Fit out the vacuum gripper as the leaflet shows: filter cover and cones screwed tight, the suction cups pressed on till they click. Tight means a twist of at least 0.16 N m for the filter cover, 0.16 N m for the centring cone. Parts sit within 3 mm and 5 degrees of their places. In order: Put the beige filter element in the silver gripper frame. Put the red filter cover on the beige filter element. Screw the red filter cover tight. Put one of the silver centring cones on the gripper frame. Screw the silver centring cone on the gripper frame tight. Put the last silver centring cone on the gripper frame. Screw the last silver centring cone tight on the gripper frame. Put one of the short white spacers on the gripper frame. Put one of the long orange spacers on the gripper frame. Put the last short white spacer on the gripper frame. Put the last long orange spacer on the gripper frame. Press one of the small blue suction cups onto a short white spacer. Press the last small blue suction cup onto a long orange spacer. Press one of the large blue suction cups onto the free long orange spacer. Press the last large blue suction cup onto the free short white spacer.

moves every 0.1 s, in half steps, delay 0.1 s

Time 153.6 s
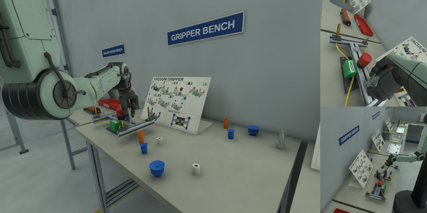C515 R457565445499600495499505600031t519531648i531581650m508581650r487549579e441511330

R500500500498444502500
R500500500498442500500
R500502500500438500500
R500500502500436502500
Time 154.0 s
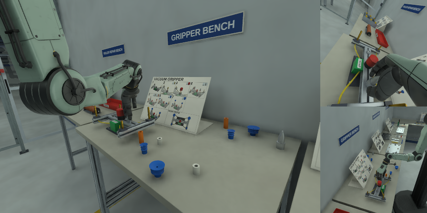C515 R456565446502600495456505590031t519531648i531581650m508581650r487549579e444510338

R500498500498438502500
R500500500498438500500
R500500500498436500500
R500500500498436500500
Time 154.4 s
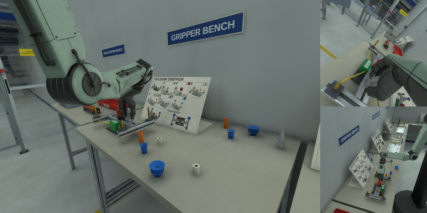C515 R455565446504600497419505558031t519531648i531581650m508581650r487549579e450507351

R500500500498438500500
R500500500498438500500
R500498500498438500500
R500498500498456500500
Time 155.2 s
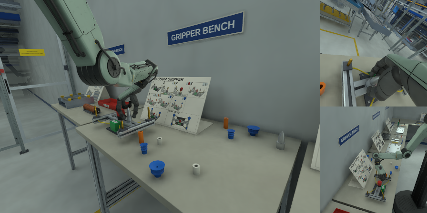C515 R453565446505600499400505499031t519531648i531581650m508581650r487549579e456500368

Rt500503501i500494500m500495500
R500500500t500504501i500494500
R500500500500502498500t500505500i500494500m500495500
Rt500506500m500495500
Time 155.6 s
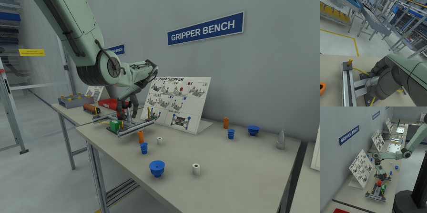C515 R453565446505600499400505500023t519534649i531575650m508577650r487549579e455500368

R500498498500508500500t501507498i499496499m500498499
R500500500500530500500t502515495i498493497m500495497r500500497
R500500500500552500500t503520493i498490496m499492496
R500498500500564500500r500500496
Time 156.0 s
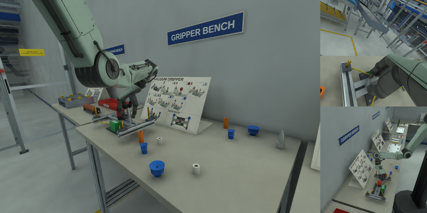C515 R454565446505600497401506516019t519536648i531573650m508575649r487549578e454503361

R498498500500566500500t503524492i498488496m499490496r500500497
R498498500502566500500t503529490i498485495m500488495r500500497
R500500500502566500500t504530489r500500497
R500498502502564500500r500501497
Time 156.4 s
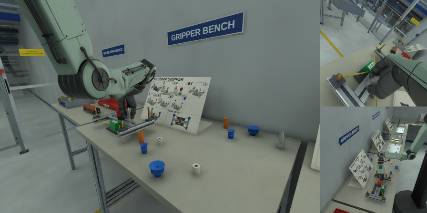C515 R455565446503600495422505562017t519537648i531572650m508574649r487549574e449508347

R500498502502564498500t504528490i497487495r500501497
R500498502502566498500t504526491m499489495r500501497
R500498502502564498500t503524492i497488496m499490496r500501497
R500498502502560500500t503523492i497489496m499491496
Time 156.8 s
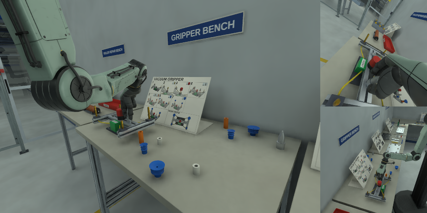C515 R456565445501600494462506592017t519537648i531573650m508574649r487550570e443511335

R500500502502558500500t503522493r500501498
R500500502500556498500t503521493i498490496m500492496r500501499
R500498502500554498500
R500500502502552500500t503522493
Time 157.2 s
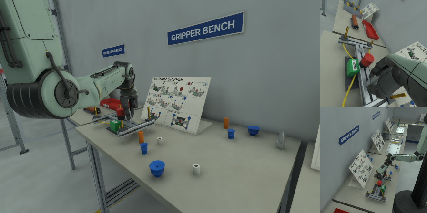C515 R457565445499600494505506600017t519537648i531573650m507574649r487551568e440511329

R500500502502552500500t503524492i498488496m500491496
R500498500500554500500t503526491m500490496
R500500502500556498500i497487496
R502500502500556498500
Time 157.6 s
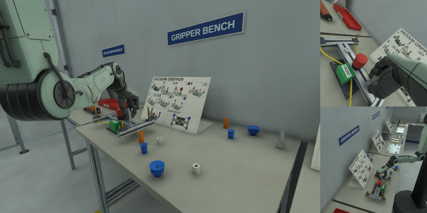C515 R457565444496600496545505589017t519537648i532573650m508574649r487551567e439511329

R502500502500544500500i497488496
R502500502498520500500t504525492
hold
Rt504523492m500491496
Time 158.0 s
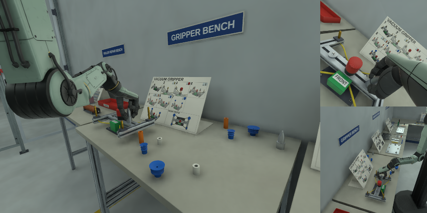C515 R457565443496600498566504575017t519537648i531573650m508574649r487551567e439511332

R502500500500500500500
Rt503523492i498489496
Rt503522493m500492497
R502500502498510500500
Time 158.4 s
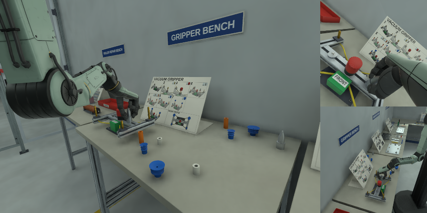C515 R457565443496600498566504575017t519537648i531573650m508574649r487551567e439511332

R502500500498528500500t503523492
R502500500498540500500
R502500500498542500500
R502500500498542500500
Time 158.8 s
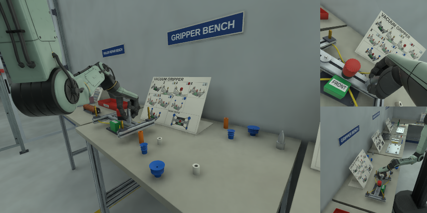C515 R457565442495600499581505559018t519537648i531572650m508574649r487551567e438511337

R502500500498544500500
R502500500498544500500
R502500500498544500500
R502500500498544500500
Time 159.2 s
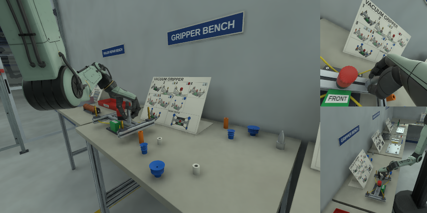C515 R457565442495600501596504529018t517537648i531572650m508574649r487551567e436509346

R502500498498544500500
R502500498498544500500t508524492m499490495
R502498498498544500500
R502498496498534500500
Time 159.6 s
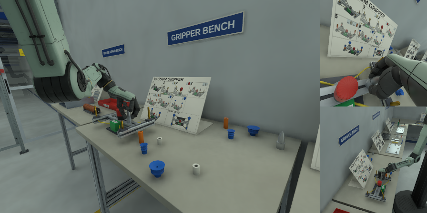C515 R456565441496600503600504492017t514537648i531572649m508575649r487551567e435506356

R502498496496516502500t511524492m499489496
Rt512525492i498489496
hold
Rt513525492
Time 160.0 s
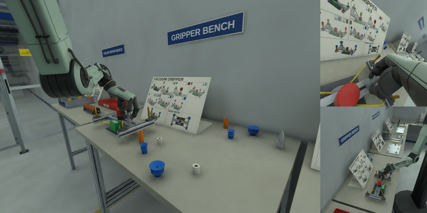C515 R456565441496600502599505486017t514537648i531571649m507574649r487551567e435505359

Rt506513497i498495498m500495498
Rt499500500i499500500m500501500
Rt500499500i500501500
R502500498500500500500m500501500
R500502498500486500500t500500499i500501500m500501500
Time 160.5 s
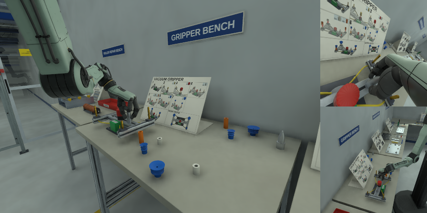C515 R456565441496600502599505486021t514535648i532573650m507575649r487551567e435505359

R500500498500464500500m500502500
R500500500500448500500t501496500i500505500m500505500r500500501
R500500500500442500500t503496500i499508500r500498506
R500500498500442500500t505496500i499506500r500499506
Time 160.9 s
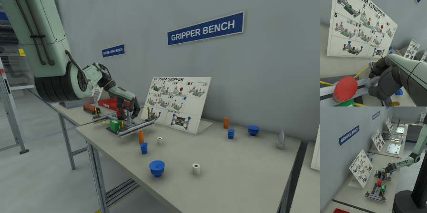C515 R457565442495600500598505521028t515532648i531578650m507580649r487551569e436508348

R500500498500442502500t504499500m501501500r500499507
R500500500500442502500t502500501r500499506
R500500500502442500500t501501501r500499505
R500500500502456500500r500499503
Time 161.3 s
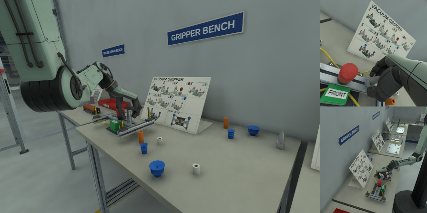C515 R457565442495600497582505556031t519530648i531581650m508581649r487549577e438511337

R500500500502480500500
Rr500500501
hold
R500500500
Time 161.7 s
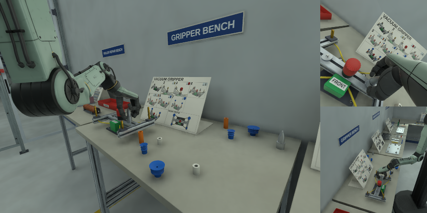C515 R458565443496600497573505568031t519531649i531581650m508581649r487549579e439511334

Rt500504500i500498500m500497500
Rt500505500i500496500m500496500
Rt500505500
Rt501500500i500496501m500496501
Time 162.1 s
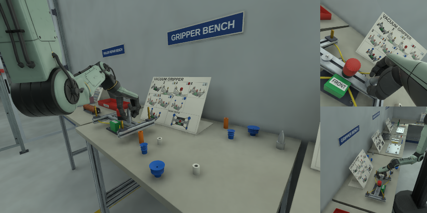C515 R458565443496600498574505568025t519534649i531578650m508578649r487549580e439511334

R500502500500502500500t500499499i500496500m500496500
Rt500499500i500495500m500496500
R502500502500512500500t501511497i500497498m500497498r500500499
R500500500500530500500t502524494i499492497m499492496r500500496
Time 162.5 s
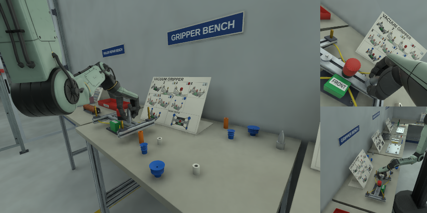C515 R458565443496600498575505566022t519533649i531574650m508574650r487549580e438511335

R500500500500542500500t504535488i498487495m499487494
R500498500500544500500t505533488i497486495m499487494r500500496
R502498502500544500500t506533488i497485495m499485494r500500497
R504498500498544500500t508531489r500500497
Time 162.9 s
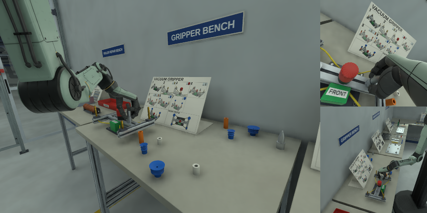C515 R457565442495600500593505537016t514538648i531573649m508574649r487549574e437510343

R504498500498546500500t510529489i498487495m499486494r500501497
R504498498500546500500t512527491i498490497m500487495r500501497
R502498498500546500500t513524492i498492497m500489495r500501497
R502498498498546500500t514521494i497493498m500490496r500501497
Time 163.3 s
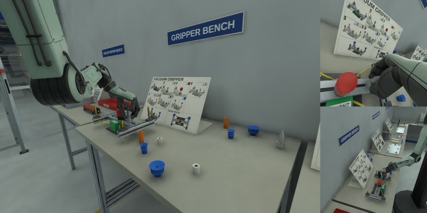C515 R456565441495600502600505508015t512538648i532572649m508573649r487550571e435507353

R502498500498536500500t515519495i497493498m500491496r500501497
R500498502t515517495m500494497r500501498
Rt515516495i498492497m500495498r500501499
R500498504500502500500t515515496i498493497m499496498
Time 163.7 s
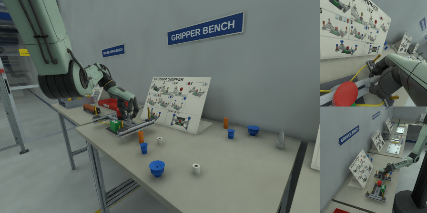C515 R456565440495600502599505488016t513538648i531574650m508572649r487551568e435506357

Ri498491497
Rt516518495i498489497m500495498
Rt508509498i499494498m500497499
Rt499500500i500499500m501500500
R502498506500502500500t500499500i500501500m500501500
Rm500502500
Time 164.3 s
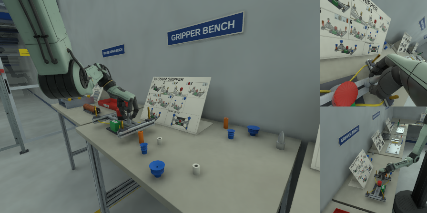C515 R456565440496600502599505487017t512537648i532575650m508572648r487551568e435506358

Rt502500500i500502500
R500500502t502500500m500501500
R500486502500496500500t502496500i500505500m500505500r500500501
R502460500500486500500t505491500i499508500m500511501r500498505
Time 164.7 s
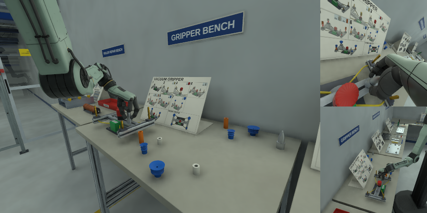C515 R456564441496600502599505487022t513535648i532577650m508574649r487552568e435505358

R508436497500478500500t506488500i499511500m500515501r500499506
R516422495500474500500t504492500m500510501r500499506
R539430485500474500500i500504500m500504500r500499506
R572458470498478500500t501500500r500499505
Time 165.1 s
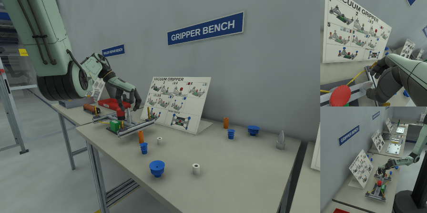C515 R461548440495600501600505506046t518524648i531588650m508589650r487550575e436507353

R595480462500482500500r500499504
R603490460500484500500
R601496462500484500500
R599498464500486498500
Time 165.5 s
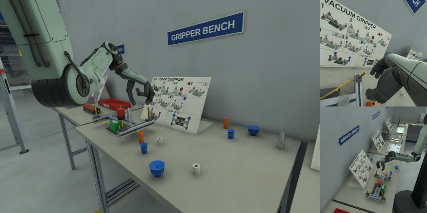C515 R480545432494600500598506518045t519524648i531588650m508588650r487549579e442510342

R600498466500488498500
R600496466502488498500
R599498464502488498500
R601498460500486498500
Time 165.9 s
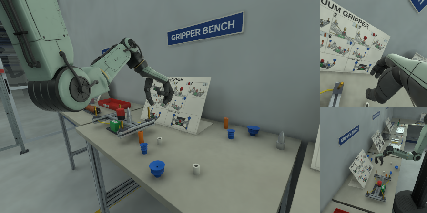C515 R502544425494600500596506528045t519524648i531588650m508588650r487549579e445510337

R601498460500486498500
R601496460500488498500
R601496462500488498500
R601496464502488498500
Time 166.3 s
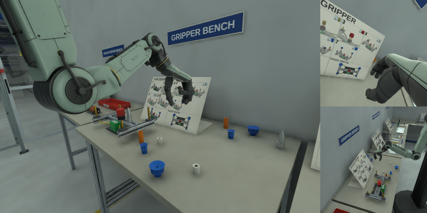C515 R525544416494600499592506538045t519524648i531588650m508588650r487549579e450510337

R601496462502488498500
R601496462500488498500
R601498462500486498500
R601498462500486498500
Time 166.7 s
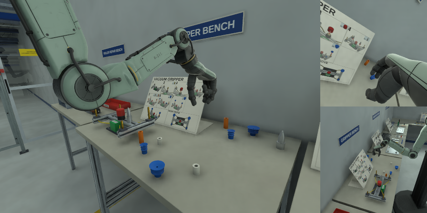C515 R547543408494600499588506548045t519524648i531588650m508588650r487549579e459508340

R599498462500488498500
R597498464500488498500
R597498464500488498500
R600496466502488498500
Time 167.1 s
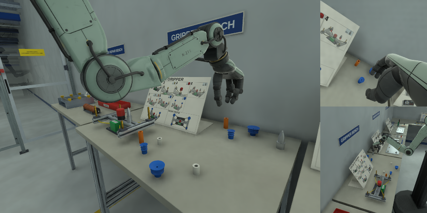C515 R570543400495600498582506557045t519524648i531588650m508588650r487549579e474504342

R600494466502488498500
R600494466500486498500
R598496466500486498500
R599498464500488500500
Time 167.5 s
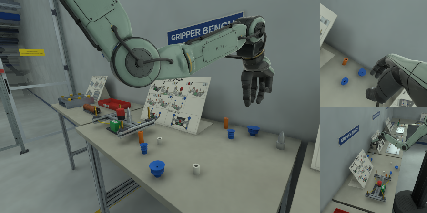C515 R592542392495600497576505565045t519524648i531588650m508588650r487549579e492495342

R592496466500490500500
R578494470500490498500
R553496480
R521498492502498498500
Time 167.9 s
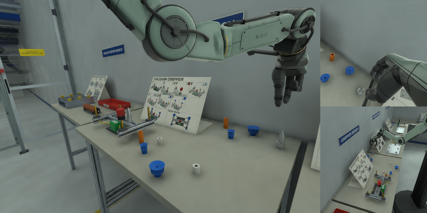C515 R612541385495600497570506571045t519524648i531588650m508588650r487549579e508483341

hold
R498498502500500498500
hold
R500504500
